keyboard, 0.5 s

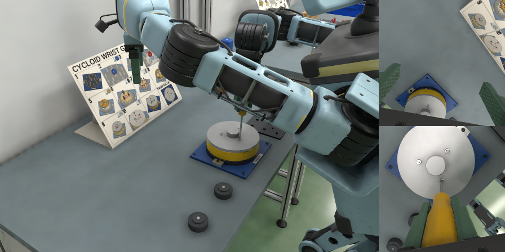R 157 493 871, -1 100 1, 94 0 35, 27. L -145 387 890, 0 100 0, -7 0 100, 110. Base. Camera 688, 0 54 84, 100 0 0

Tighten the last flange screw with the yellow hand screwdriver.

R> r1 w1 q52 x26
